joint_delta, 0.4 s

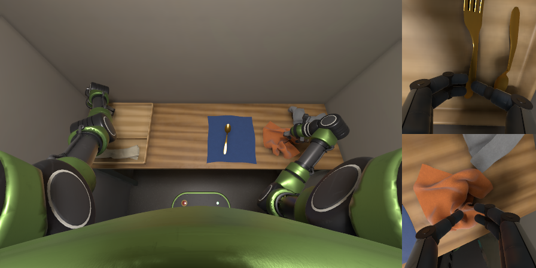R joints 42 1 104 33 -108 70, 422 -459 100, 14 -21 -97, -28 -95 17, 18, tips 0 -19 145, 12 17 147, -12 17 147. L joints 26 40 30 -43 -56 -99, 604 549 9, 0 0 -100, 5 100 0, 5, tips 0 12 128, 12 -10 129, -12 -10 129. Torso joints 767. Base. Head 0 66. Camera 94 0 889, 41 0 -91, 0 -100 0

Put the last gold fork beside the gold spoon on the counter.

Rt500500500i500500500m500500500 L499484544512479479495t500492495i500505498m500506498 B500500500 E500500
